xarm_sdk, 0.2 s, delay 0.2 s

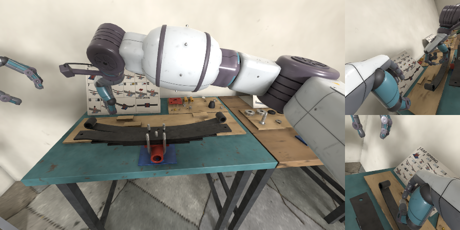R 727 198 158, 5 3 -100, 87 49 6, 6, tips 24 38 133, 27 75 136, 9 55 83. L 735 465 235, 21 -40 -89, -70 57 -43, 56, tips 21 -19 153, 30 -96 155, 5 -96 155. Base. Head -4 31. Camera 268 -6 402, 85 -6 -52, -7 -100 0
right.set_servo_cartesian([726.6, 197.7, 157.6, 176.6, -0.3, 119.5])
right.set_gripper_position(41)
right.move_thumb(23.9, 38.5, 133.2)
right.move_index(26.5, 74.5, 135.6)
right.move_middle(8.9, 54.8, 83.4)
left.set_servo_cartesian([734.6, 465.1, 234.9, -154.4, -9.1, -133.6])
left.set_gripper_position(403)
left.move_thumb(21.2, -19.4, 153.0)
left.move_index(29.9, -96.1, 154.6)
left.move_middle(5.5, -96.3, 154.7)
base.move(0.0, 0.0, 0.0)
head.move(-4.0, 31.0)

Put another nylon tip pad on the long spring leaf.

right.set_servo_cartesian([690.5, 234.7, 156.8, 176.4, 0.1, 105.5])
right.set_gripper_position(0)
right.move_thumb(24.0, 41.3, 132.2)
right.move_index(26.6, 71.7, 134.4)
right.move_middle(8.8, 54.8, 83.7)
left.set_servo_cartesian([734.5, 465.4, 234.9, -154.4, -9.1, -133.6])
left.set_gripper_position(402)
left.move_thumb(21.1, -19.5, 153.0)
left.move_index(29.9, -95.9, 154.6)
